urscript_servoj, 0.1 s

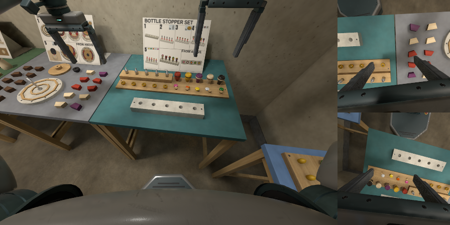R joints 120 36 -88 103 -62 103 -107, 527 -165 281, 0 0 -100, 3 100 0, 128. L joints 109 50 -89 88 -78 105 -141, 624 361 200, -1 0 -100, 3 100 0, 128. Torso joints 580. Base. Camera 129 0 470, 59 0 -80, 0 -100 0
servoj([2.0863, 0.6223, -1.5321, 1.7928, -1.0780, 1.7980, -1.8747]) # right
rq_move(0) # right
servoj([1.8995, 0.8704, -1.5601, 1.5445, -1.3545, 1.8386, -2.4681]) # left
rq_move(0) # left
set_torso([0.580])
set_base([0.000, 0.000, 0.0000])

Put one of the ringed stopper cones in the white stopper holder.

servoj([2.0554, 0.7583, -1.6080, 1.8443, -1.1480, 1.7584, -1.9563]) # right
servoj([1.8397, 0.7516, -1.5955, 1.3968, -1.4017, 1.7570, -2.5490]) # left
rq_move(80) # left
set_base([0.000, 0.000, 0.0003])
